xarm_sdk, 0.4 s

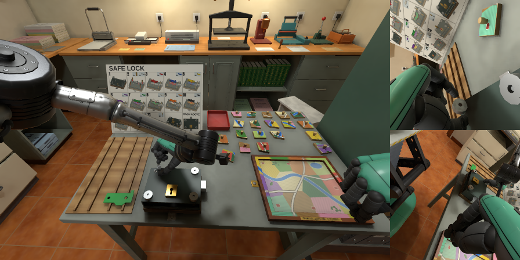R 295 -262 1002, 0 0 -100, -3 100 0, 0, tips 15 51 121, 23 46 124, 5 40 119, -10 41 62, -22 40 56. L 448 160 879, -24 59 -77, -93 -38 0, 19, tips 15 -23 124, 15 -71 125, 7 -44 74, -10 -40 66, -21 -39 59. Base. Head 6 34. Camera 141 10 1308, 75 9 -65, 11 -99 -1
right.set_servo_cartesian([295.1, -261.9, 1002.4, -179.8, 0.0, -178.5])
right.set_gripper_position(0)
right.move_thumb(14.6, 51.2, 121.4)
right.move_index(22.8, 46.4, 124.3)
right.move_middle(5.1, 39.8, 119.1)
right.move_ring(-9.7, 40.7, 62.3)
right.move_little(-21.7, 39.6, 56.1)
left.set_servo_cartesian([448.0, 160.1, 878.9, 179.8, 39.9, -67.9])
left.set_gripper_position(171)
left.move_thumb(15.3, -22.9, 123.9)
left.move_index(15.4, -70.5, 125.3)
left.move_middle(6.6, -44.0, 73.9)
left.move_ring(-9.8, -40.2, 66.2)
left.move_little(-21.4, -38.9, 59.2)
base.move(0.0, 0.0, 0.0)
head.move(6.3, 33.9)

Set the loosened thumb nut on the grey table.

right.move_thumb(15.5, 53.4, 120.5)
right.move_index(22.8, 45.4, 123.3)
right.move_middle(6.1, 45.8, 123.1)
right.move_ring(-9.7, 41.7, 60.2)
right.move_little(-20.7, 39.6, 55.1)
left.set_servo_cartesian([448.0, 160.1, 877.1, 179.8, 39.9, -67.9])
left.set_gripper_position(101)
left.move_thumb(15.4, -26.8, 123.9)
left.move_index(15.4, -66.3, 125.3)
left.move_middle(5.6, -44.0, 73.9)
left.move_ring(-9.8, -40.2, 66.6)
left.move_little(-21.4, -38.9, 60.1)
base.move(-0.1, 0.0, 0.0)
